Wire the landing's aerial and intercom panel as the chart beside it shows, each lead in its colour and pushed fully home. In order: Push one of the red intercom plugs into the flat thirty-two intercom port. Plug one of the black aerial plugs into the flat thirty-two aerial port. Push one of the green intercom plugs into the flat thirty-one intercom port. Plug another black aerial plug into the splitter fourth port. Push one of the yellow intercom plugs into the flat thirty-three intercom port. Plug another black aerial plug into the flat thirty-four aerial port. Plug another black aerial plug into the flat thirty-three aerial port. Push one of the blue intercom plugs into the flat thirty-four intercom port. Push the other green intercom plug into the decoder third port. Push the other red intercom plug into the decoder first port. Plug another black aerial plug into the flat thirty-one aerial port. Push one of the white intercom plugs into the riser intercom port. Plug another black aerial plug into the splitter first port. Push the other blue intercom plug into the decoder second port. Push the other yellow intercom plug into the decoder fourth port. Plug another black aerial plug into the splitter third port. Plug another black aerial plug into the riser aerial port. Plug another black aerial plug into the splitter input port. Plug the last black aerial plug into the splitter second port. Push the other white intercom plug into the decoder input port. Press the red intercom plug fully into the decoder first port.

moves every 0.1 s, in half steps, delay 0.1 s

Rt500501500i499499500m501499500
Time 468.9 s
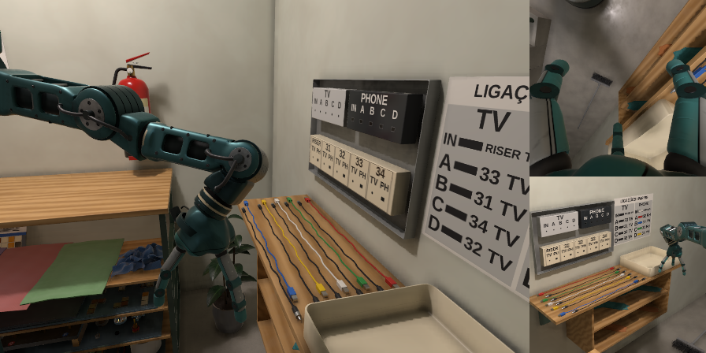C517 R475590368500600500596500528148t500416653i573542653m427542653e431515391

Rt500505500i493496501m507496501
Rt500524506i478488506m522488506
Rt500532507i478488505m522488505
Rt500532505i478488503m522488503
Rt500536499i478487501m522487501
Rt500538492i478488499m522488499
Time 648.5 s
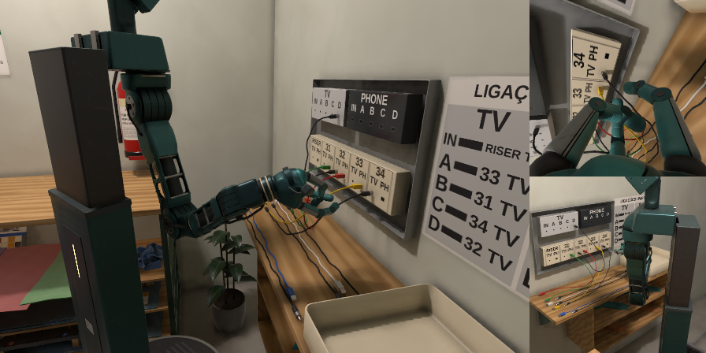C517 R539572424595527518470593521028t500530607i516509652m484509652e437601459

R446552451512556486500
R450554453508556494500
R452558453507558502500
R455560454506556511500
R458558457506554518500
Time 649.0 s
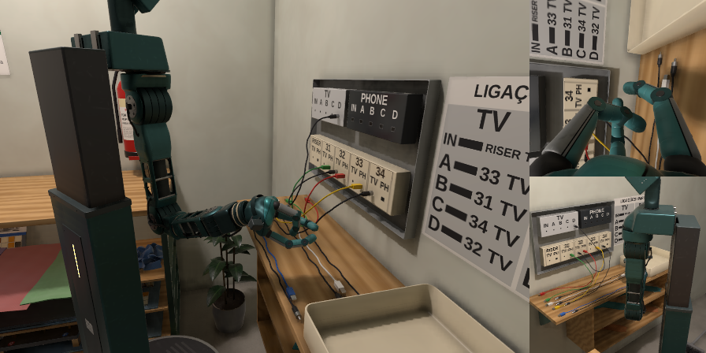C517 R525586410593524471489591539028t500529607i516509652m484509652e421605475

R467550462506544521500
R476544471504534522500
R482542476505530524500
R485548476506530531500
R485556474508532541500
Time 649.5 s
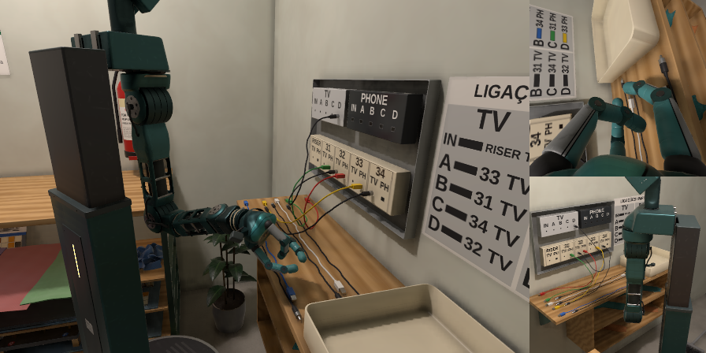C517 R518599401571544445484586548028t500530606i516509652m484509652e420605476

R489558478512530546500
R494552485512524546500
R497540492512516539500
R499528496511508532500
R499514498507504520500
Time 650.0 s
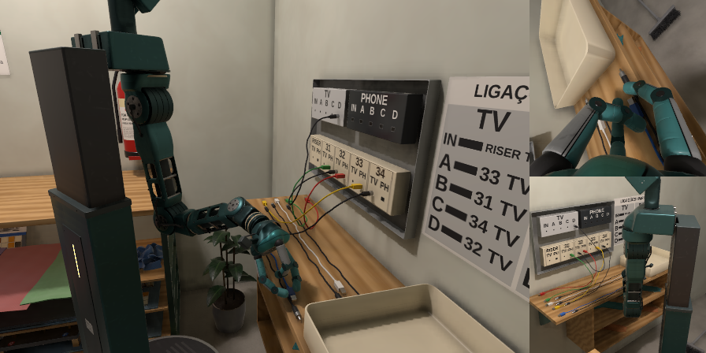C517 R515612397539570440465571560028t500530606i516509652m484509652e430604471

R500504500
hold
hold
R504502489500502500500
R510506480
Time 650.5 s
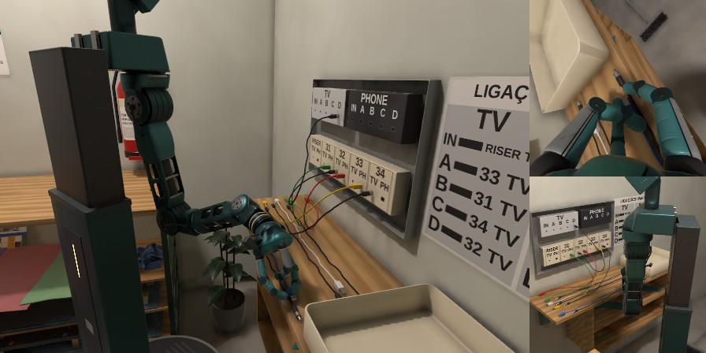C517 R516613396536572441463569562028t500529607i516509652m484509652e432603470

R510518483499502498500
R506526491499502498500
R500528497
R500522500
R498514501
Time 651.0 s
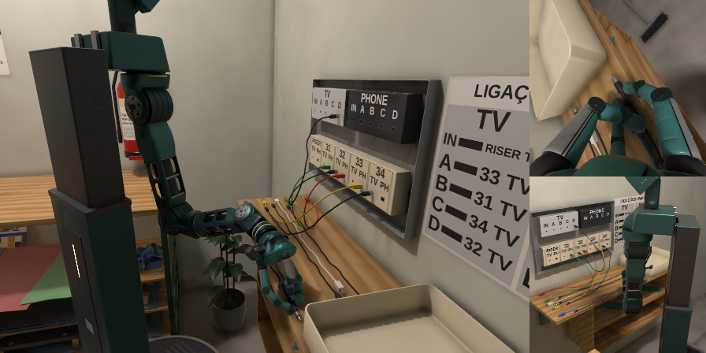C517 R517619394536571440464570562027t500530607i515509652m484509652e433603470

Rm500500501
R500508500i501500502
Ri502501502m499500502
Ri503501503m498501503
Ri494496501m508496501
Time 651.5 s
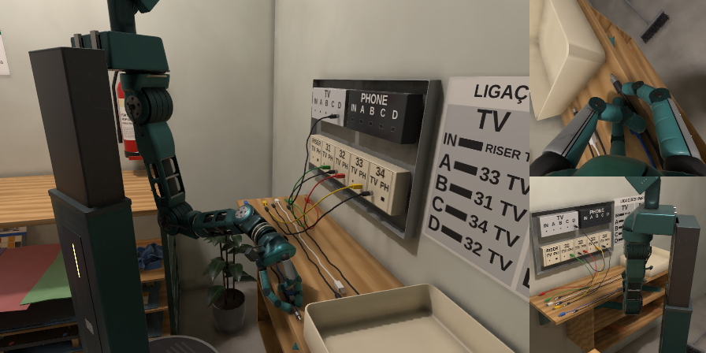C517 R517619394536571440464570561025t500530606i514508652m486508653e433603470

Ri482490490m518490489
Ri484491489
Ri490495493m511495492
Ri491496495m510496494
Ri492496496m510496495
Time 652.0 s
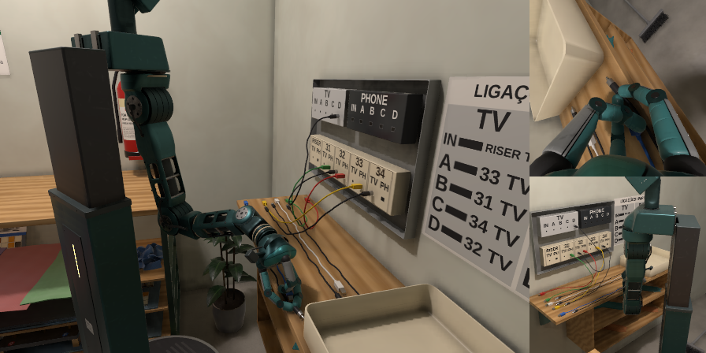C517 R517620394536571440464570562016t500529607i509505650m492505650e433603470

Ri492496496m510496495
hold
hold
hold
R500494500
R499486498
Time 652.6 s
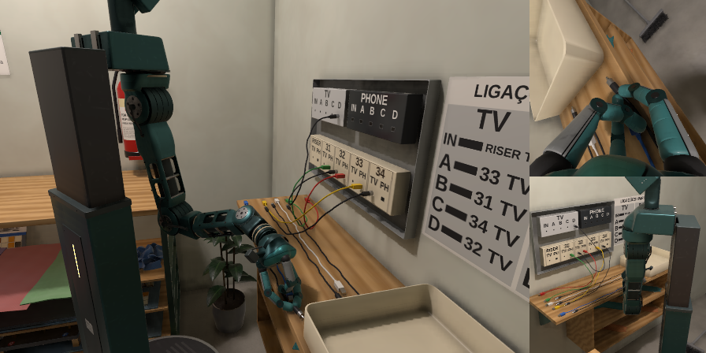C517 R517619394536572440464570562017t500530606i509505651m492505651e433603470

R499474498
R499466498
R500460500
R500462500
R500474500
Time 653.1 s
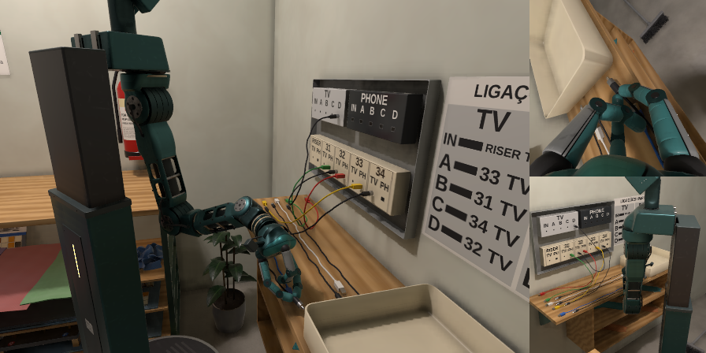C517 R517611394536572440464570562017t500529607i509505651m492505651e434603469

hold
hold
hold
R498490514492496493500
R496476531485490484500
R492462546479484476500
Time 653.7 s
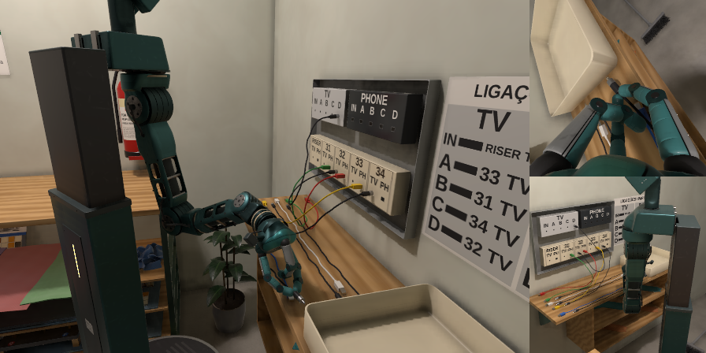C517 R517608395539568438465573559017t500530606i509505651m492505651e431603471

R494452555477478472500
R500444563474472469500
R506440565473466470500
R515436566475462474500
R521436564476460478500
